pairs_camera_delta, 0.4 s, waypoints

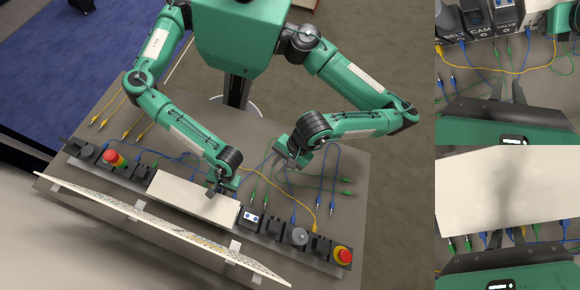R 9 177 751, -11 62 77, -93 -34 14, 23. L 212 75 686, -20 57 79, -74 -62 26, 21. Base. Camera 819, 2 -40 -91

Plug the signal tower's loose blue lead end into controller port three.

R: position x=+0 y=+0 z=+0 rotation rx=-0.1 ry=+0.0 rz=+0.0 grip=-2 | L: position x=-11 y=+70 z=+13 rotation rx=+0.5 ry=-7.1 rz=-16.0 | base forward=+0 left=+0 turn_left=+0.0
